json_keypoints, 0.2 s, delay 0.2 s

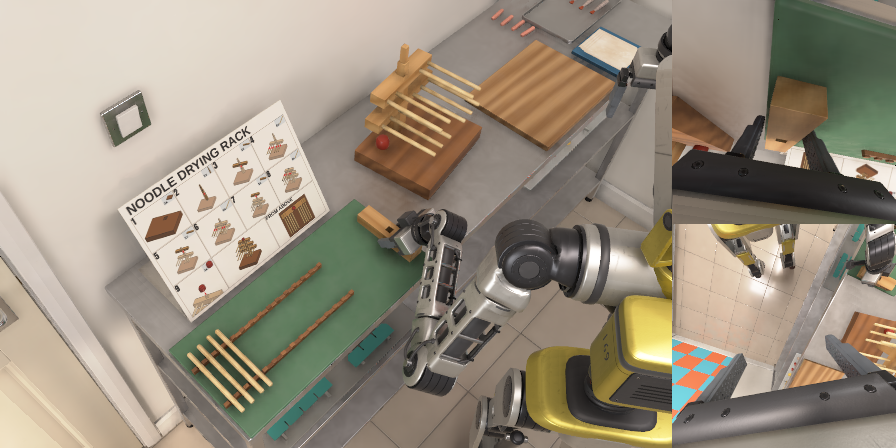R 340 29 445, 0 0 -100, 0 100 0, 110. L 302 441 29, 37 53 -77, -82 57 0, 53. Base. Camera -570 426 1253, 58 10 -81, 17 -99 0
{"right": {"points": [340.1, 28.7, 564.8, 340.1, -36.2, 444.8, 340.1, 93.8, 444.9]}, "left": {"points": [258.1, 377.9, 120.6, 272.2, 461.9, 28.5, 332.0, 420.3, 28.6]}, "base": [0.0, 0.0, 0.000]}

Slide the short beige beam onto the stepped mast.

{"left": {"points": [258.2, 377.0, 120.1, 288.5, 450.4, 28.6, 315.5, 431.7, 28.4]}}
